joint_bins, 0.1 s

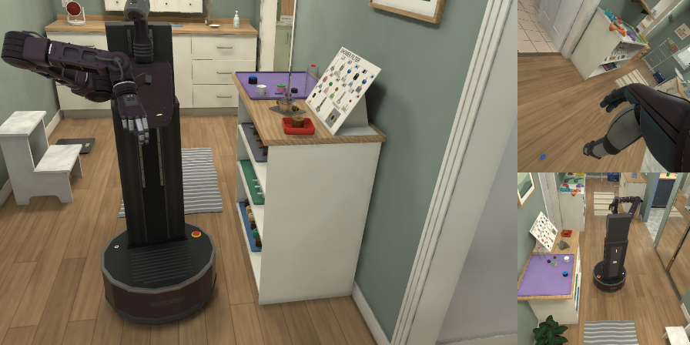R joints 131 39 -110 123 85 -67 75, 447 -56 1007, 0 0 -100, 98 21 0, 59, tips 12 3 105, 20 75 106, 5 75 105, -8 34 55, -18 33 50. Torso joints 541. Base. Camera 1555 -98 1463, -83 30 -46, 32 95 5

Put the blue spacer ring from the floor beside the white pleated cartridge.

129 128 129 128 129 127 128 187 128 128 128 128 128 128 128 128 128 128 128 128 128 128 128 120 128 128 128
